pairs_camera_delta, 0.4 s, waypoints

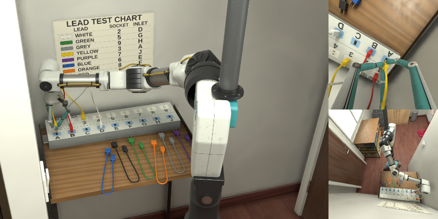R -468 68 2027, -3 76 65, -95 17 -25, 10, tips 0 -2 197, 14 7 198, -14 7 198. Base. Camera 2116, 3 -83 -56

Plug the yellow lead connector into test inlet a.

position x=-1 y=+1 z=+0 rotation rx=-1.0 ry=+0.5 rz=-0.3 grip=-10 thumb thumb_x=+0 thumb_y=+12 thumb_z=-5 index index_x=-22 index_y=-11 index_z=-9 middle middle_x=+20 middle_y=-11 middle_z=-9 | base forward=+0 left=+0 turn_left=+0.0
